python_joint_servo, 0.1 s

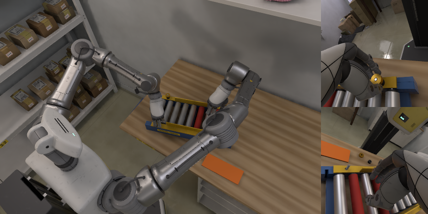R joints 94 44 -111 41 -38 110 29, 665 -265 156, 0 0 -100, -94 34 0, 36, tips 14 24 134, 25 77 135, 7 76 135, -11 43 71. L joints 103 41 -97 108 142 -50 -73, 485 -13 95, 0 1 -100, 70 72 0, 18, tips 16 -32 134, 27 -67 135, 7 -67 135, -11 -46 60. Torso joints 630. Base. Camera 59 -505 1103, 41 43 -80, 59 -80 -12
right.servo_j([1.645, 0.775, -1.932, 0.716, -0.671, 1.923, 0.513])
right.gripper.move(0.036)
right.move_thumb(0.014, 0.024, 0.134)
right.move_index(0.025, 0.077, 0.135)
right.move_middle(0.007, 0.076, 0.135)
right.move_ring(-0.011, 0.043, 0.071)
left.servo_j([1.804, 0.724, -1.697, 1.884, 2.472, -0.877, -1.273])
left.gripper.move(0.018)
left.move_thumb(0.016, -0.032, 0.134)
left.move_index(0.027, -0.067, 0.135)
left.move_middle(0.007, -0.067, 0.135)
left.move_ring(-0.011, -0.046, 0.060)
torso.move(0.630)
base.move(0.000, 0.000, 0.000)

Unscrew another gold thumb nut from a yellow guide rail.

right.servo_j([1.644, 0.775, -1.932, 0.716, -0.672, 1.921, 0.513])
right.move_index(0.026, 0.077, 0.135)
right.move_ring(-0.011, 0.043, 0.070)
left.servo_j([1.910, 0.771, -1.849, 2.016, 2.445, -0.555, -0.981])
left.gripper.move(0.003)
left.move_thumb(0.019, -0.062, 0.123)
left.move_index(0.023, -0.051, 0.129)
left.move_middle(0.006, -0.053, 0.129)
